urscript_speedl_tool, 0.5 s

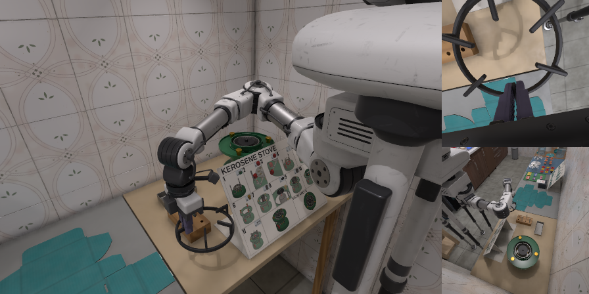R -112 483 488, 0 100 0, 59 0 -80, 5. Base. Camera 671, -2 45 89, 100 5 0

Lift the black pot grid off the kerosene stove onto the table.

speedl(in_tool([0.000, -0.001, 0.027, 0.00, 0.00, 0.00]), a=5)
rq_move(255)
set_base([0.000, 0.000, 0.000])
